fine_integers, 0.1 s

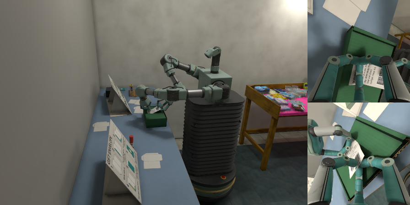R 470 -26 98, 77 -1 -64, -64 1 -77, 5, tips 0 -12 132, 9 6 131, -8 5 132. L 557 -48 81, -27 -38 -89, -59 -66 46, 0, tips 0 7 133, 5 -2 133, -5 -1 133. Base. Camera 758 1681 896, -13 -91 -40, -99 14 0
47010,-2604,9789,-16941,17175,-8030,533,0,-1211,13178,890,553,13134,-777,531,13198,55730,-4832,8056,24983,-9423,-1692,0,0,747,13268,517,-171,13342,-524,-119,13310,0,0,0

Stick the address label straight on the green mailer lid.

45852,-2507,9845,-16960,17202,-7967,2962,0,-2367,13280,2045,1150,13186,-2287,1330,13155,55755,-4931,7262,24916,-9455,-1657,1035,0,-666,12201,-1419,869,11427,1443,835,11488,-1,4,0
